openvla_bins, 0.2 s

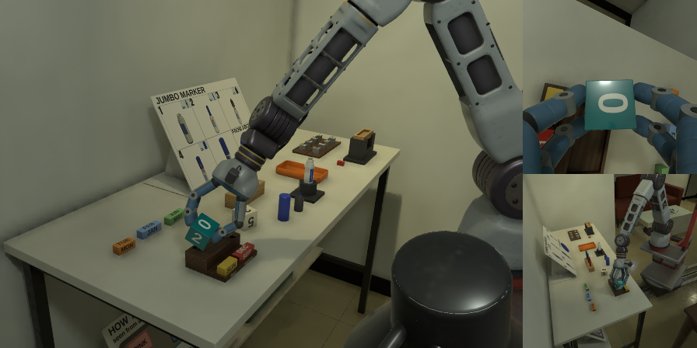R -112 106 901, -54 84 5, -84 -55 6, 40, tips 18 -28 146, 18 29 147, -18 29 146, -18 -28 146. Base. Camera 536, 5 -93 -37

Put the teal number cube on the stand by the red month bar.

132 123 138 102 138 118 51 128 128 128 128 128 128 128 128 128 128 128 128 128 128 128
